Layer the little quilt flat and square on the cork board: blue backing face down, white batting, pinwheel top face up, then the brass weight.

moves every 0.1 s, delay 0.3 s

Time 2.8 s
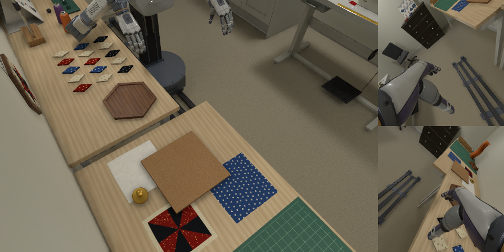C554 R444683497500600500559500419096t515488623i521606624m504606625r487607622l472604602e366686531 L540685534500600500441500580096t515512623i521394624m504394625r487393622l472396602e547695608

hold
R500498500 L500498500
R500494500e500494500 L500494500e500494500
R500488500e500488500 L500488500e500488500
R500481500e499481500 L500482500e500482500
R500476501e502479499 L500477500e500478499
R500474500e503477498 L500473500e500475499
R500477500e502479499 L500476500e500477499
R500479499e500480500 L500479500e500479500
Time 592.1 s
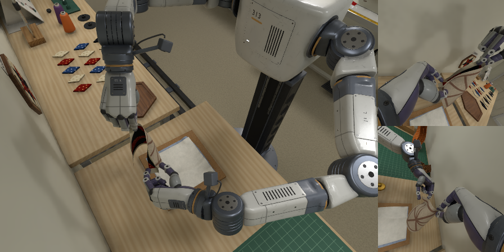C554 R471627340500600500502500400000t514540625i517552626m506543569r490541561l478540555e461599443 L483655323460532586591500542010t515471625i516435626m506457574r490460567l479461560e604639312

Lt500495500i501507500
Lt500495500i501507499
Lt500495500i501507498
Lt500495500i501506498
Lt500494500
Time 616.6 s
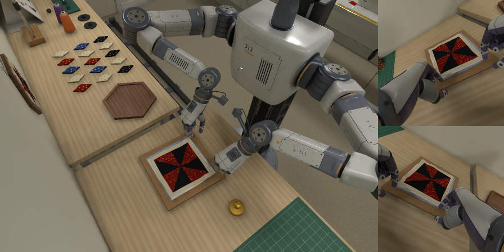C554 R513703387521597487416511446010t515528624i515564625m506543574r490540566l479539560e458631451 L535703355496597526584489554010t515471624i515435625m506457574r490459565l479461559e623634307

L501498501
hold
hold
hold
hold
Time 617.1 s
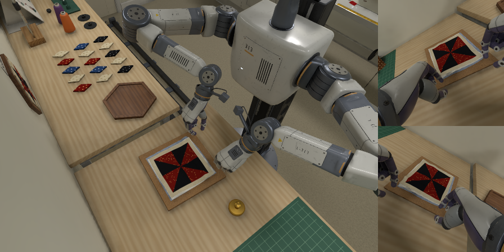C554 R514701387522597487416512446010t515528624i515564625m506543574r490540566l479539560e458629451 L536701356497596526584488554010t515471624i515435625m506457574r490459565l479461559e624633308

R499498502500499499500 L497500498501500499500
R497496504 L494500496
R493494507500499500500 L489500493502500498500
R491493508500498500500 L488500492502500497500
R490491508500498500500 L487500491502500497500
R490490508500498500500 L488500493502500498500
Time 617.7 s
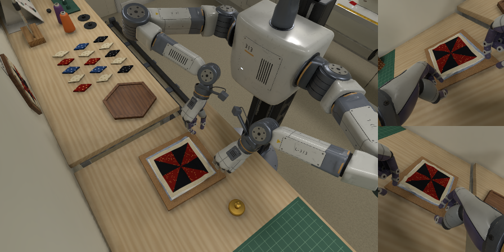C554 R512699389522597488417512445010t515528624i515564625m506543574r490540566l479539560e457629455 L533701354499596528583485553010t515471624i515435625m506457574r490459565l479461559e622633307

R490490508 L490501493502500498500e492495500
R491491507 L492501494502500498500
R490491506 L493502494502500498500
R490491506 L493502495501500498500
R490491507 L494503496501500498500
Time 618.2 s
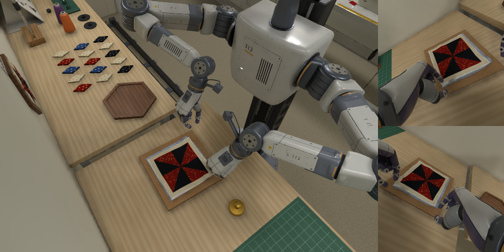C554 R508695393523597488418512443010t515528624i515564625m506543574r490540566l479539560e456626465 L529701351503595531583481553010t515471624i515435625m506457574r490459565l479461559e618631307

R490491507e501492519 L495502497
R489491507 L495502497501500499500
R489491506 L495502496501500499500
R489491506 L495502497501500498500
R488491505 L496502497
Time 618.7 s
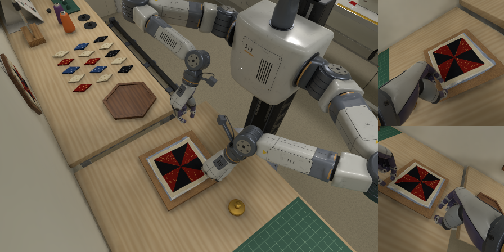C554 R503691396522597488418512443010t515528624i515564625m506543574r490540566l479539560e456623474 L526702349505594533582477552010t515471624i515435625m506457574r490459565l479461559e615631307

R488491505 L497503498
R489491506 L498503499
R490491507 L499504499
R490491507 L499503499
R490492507 L499503500
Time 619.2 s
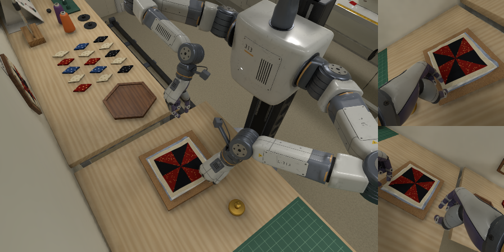C554 R497686399523597488418512443010t515528624i515564625m506543574r490540566l479539560e456622484 L524704348507594534582475552010t515471624i515435625m506457574r490459565l479461559e613631307

R490492507 L499503500
R489492507 L500505500
R489492507 L500505499
R490492507 L500506499
R492493507 L500506499
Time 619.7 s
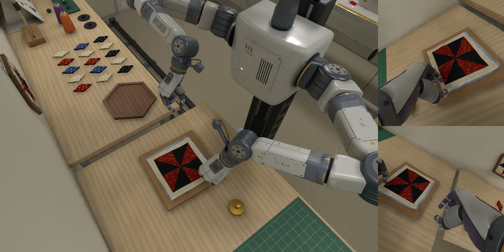C554 R492682402523597488418512443010t515528624i515564625m506543574r490540566l479539560e458623492 L524706348507594534582475552010t515471624i515435625m506457574r490459565l479461559e613632307

R493495505 L500506500
R495497503 L500504500
hold
R499500501
hold
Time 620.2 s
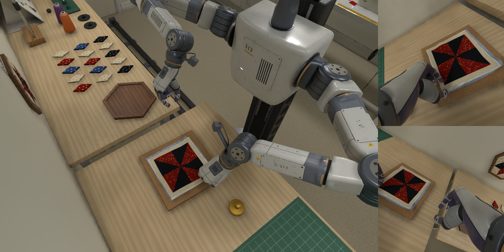C554 R488679405523597488418512443010t515528624i515564625m506543574r490540566l479539560e459623499 L524708347507594534582475552010t515471624i515436625m506457574r490459565l479461559e612634307

hold
R500500500 Li499499500
L500498501
L500493501
L502486500e504491501
L505480497499500502500
L509479493498500504500
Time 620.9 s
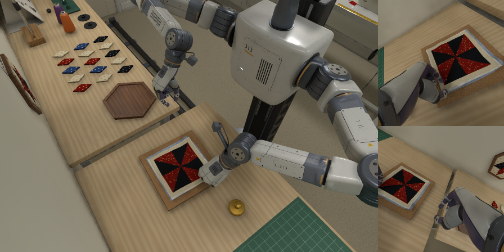C554 R488679405523597488418512443010t515528624i515564625m506543574r490540566l479539560e459624499 L524708347507594534582475552010t515471624i515435625m506457574r490459565l479461559e612633307

L512482488496500505500
L514486484495500504500
L513488481494500503500
L512490479493499502500
L513490478492499501500e520495504
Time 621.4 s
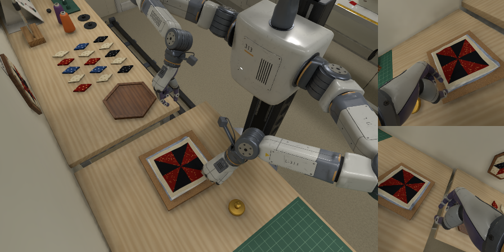C554 R488679405523597488418512443010t515528624i515564625m506543574r490540566l479539560e459624499 L528699343501596529583483553011t515471624i515435625m507457574r490459565l479461559e622631308

L514492477491499500500
L514495477491499500500
L514499478492499500500
L515499479493499500500
L516500480493499500500
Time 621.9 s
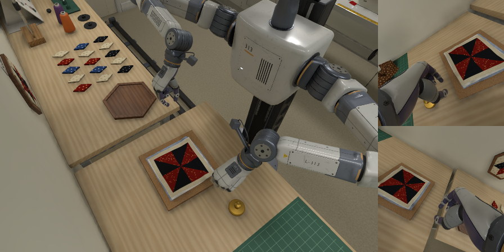C554 R488679405523597488418512443010t515528624i515564625m506543574r490540566l479539560e459623499 L534694332499599516582491556011t515471624i515435625m507457574r490459565l479461559e632630309

L517501481493499500500
L516503482494499499500
L515504483495498499500
L512504486496499499500
L509503490497499500500
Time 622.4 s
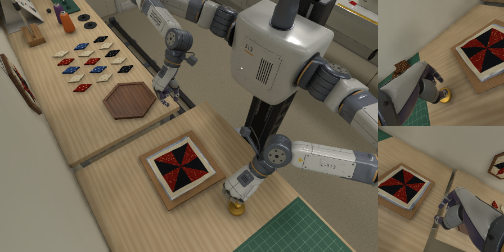C554 R488679405523597488418512443010t515528624i515564625m506543574r490540566l479539560e459623499 L541695323499600505582498558011t515471624i515435625m507457574r490459565l479461559e642633312

L506502494
hold
hold
hold
hold
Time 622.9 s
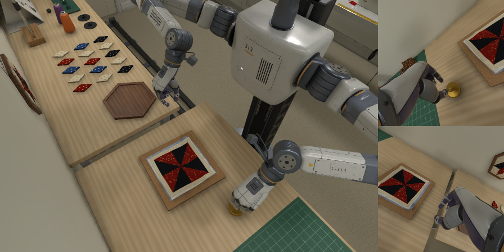C554 R488679405523597488418512443010t515528624i515564625m506543574r490540566l479539560e459623499 L546696317499600500581500559011t515471624i515435625m507457574r490459565l479461559e647635314

Lt500504501i500494501m499500504
Lt500516503i499481502m499496521
Lt500530501i505470501m498474542
Lt500533498i505471498m499449543
Lt500524496i508479496m500444525
Lm502467506
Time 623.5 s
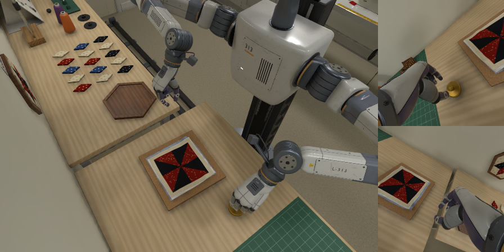C554 R488679405523597488418512443010t515528624i515564625m506543574r490540566l479539560e459623499 L546696317500600500581500559040t515488627i515415628m505451600r490459565l479461559e647635314

Li503495499m502484500
hold
hold
hold
hold
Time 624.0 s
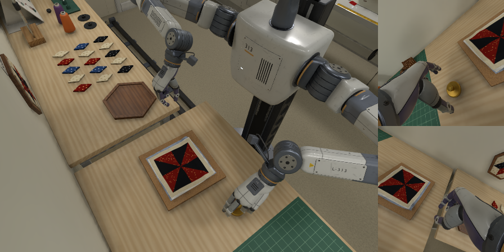C554 R488679405523597488418512443010t515528624i515564625m506543574r490540566l479539560e459623499 L546696317500600500581500559096t515512623i523394624m506393626r490459565l479461559e647635314

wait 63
L501503500t500482501i500512501m500512499
L501507500
L501511501t500485501i500512500m500511500
L501514501t500485500i501511500m500512500
L501515501500500501500t500492500i501512500m500512500e499501500
Re501497500 L502516501t500493500i500512500m500512500
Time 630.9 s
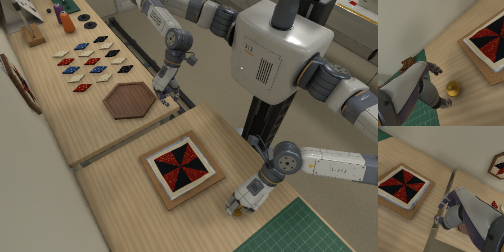C554 R488679405523597488418512443010t515528624i515564625m506543574r490540566l479539560e459623499 L546698317500600500581500559073t515494624i523407625m506405625r490459565l479461559e647635314

L501514501500500502500t500499500i499500500m500500501
L501513501t500495500i500499500m499500500r500500499l500500499
L500510500t500498500i500504500m500505500r500501501l500500501
L499507500i500505500m500505500l500500501
Li500505500m500505500r500500501
